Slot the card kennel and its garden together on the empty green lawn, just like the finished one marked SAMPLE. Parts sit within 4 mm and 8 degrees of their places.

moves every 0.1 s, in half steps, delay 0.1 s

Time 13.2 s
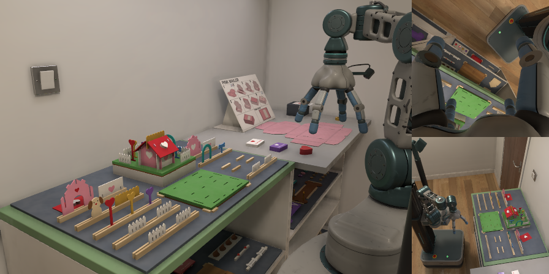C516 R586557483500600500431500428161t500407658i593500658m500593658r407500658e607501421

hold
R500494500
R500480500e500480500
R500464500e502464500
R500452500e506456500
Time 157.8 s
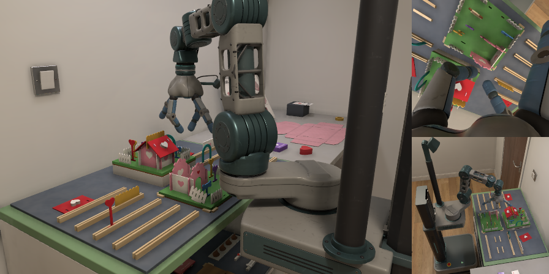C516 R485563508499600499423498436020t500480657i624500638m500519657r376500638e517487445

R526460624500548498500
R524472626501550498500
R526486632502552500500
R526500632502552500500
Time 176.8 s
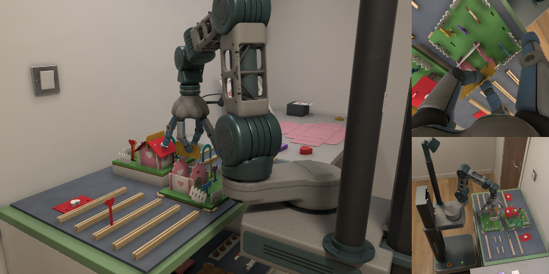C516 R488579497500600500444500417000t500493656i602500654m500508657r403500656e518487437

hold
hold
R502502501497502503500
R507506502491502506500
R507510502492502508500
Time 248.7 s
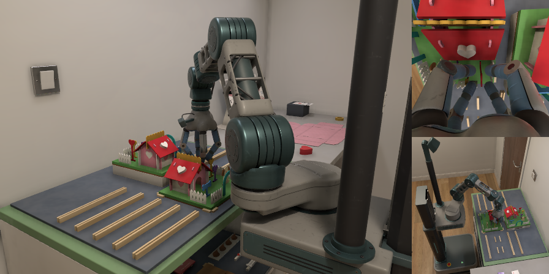C516 R495593521499600500482500598031t500475657i525500658m500525658r475500657e515500457

R495448489
R484440471
R467438444500500498500
R455442421
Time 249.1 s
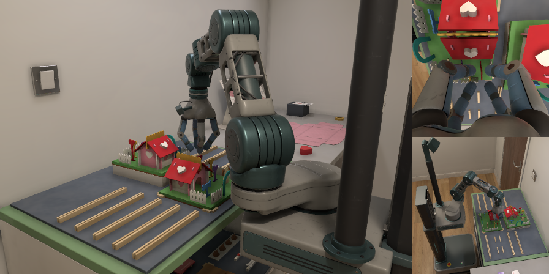C516 R492581514499600500482500598031t500475657i525500658m500525658r475500657e516496449

R447450408501500498500
R447458404
R446462400
R447466404
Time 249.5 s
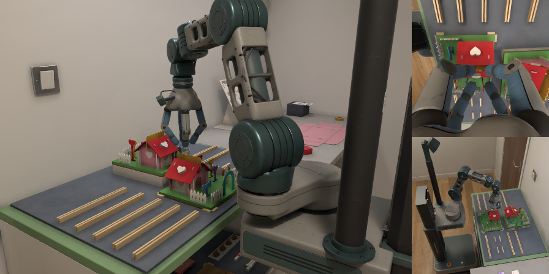C516 R482573497500600501482499598031t500475657i525500658m500525658r475500657e517492437

R451468415
R459472430
R470476448
R481482466
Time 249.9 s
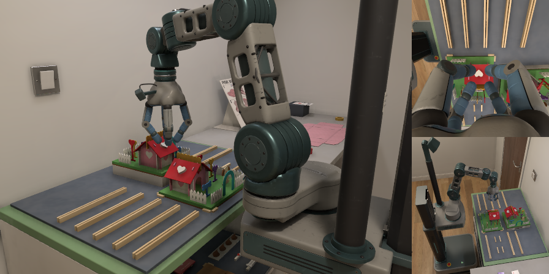C516 R472565479500600501482499598031t500475657i525500658m500525658r475500657e519489424

hold
R497498497
hold
hold
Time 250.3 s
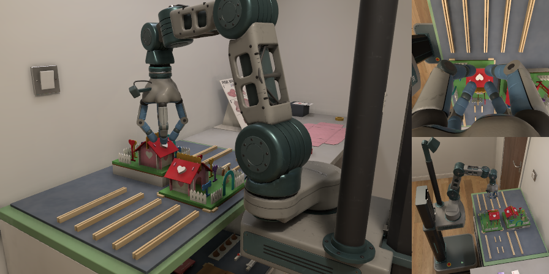C516 R470564476500600501482499598031t500475657i525500658m500525658r475500657e519489424

hold
hold
R500502502
hold
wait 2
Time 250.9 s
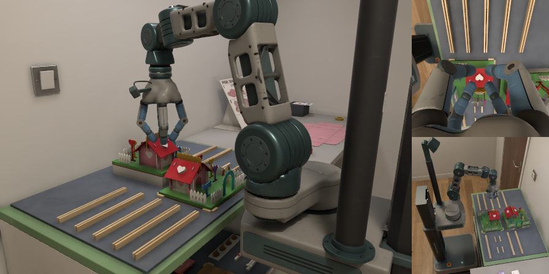C516 R470565477500600501482499598031t500475657i525500658m500525658r475500657e519489424

hold
hold
hold
hold
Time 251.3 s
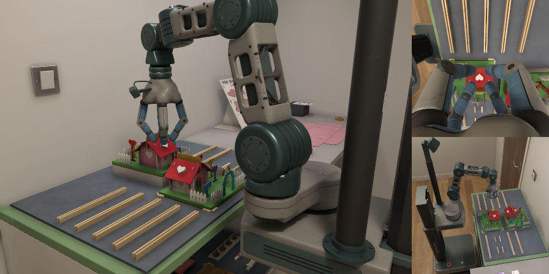C516 R470565477500600501482499598031t500475657i525500658m500525658r475500657e519489424

hold
hold
hold
hold
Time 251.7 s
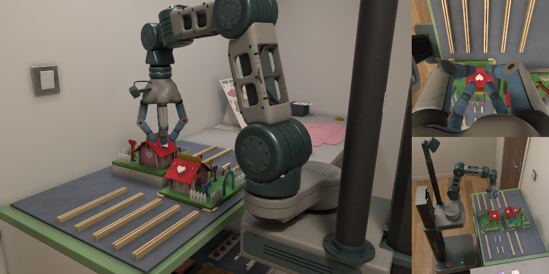C516 R470565477500600501482499598031t500475657i525500658m500525658r475500657e519489424

done
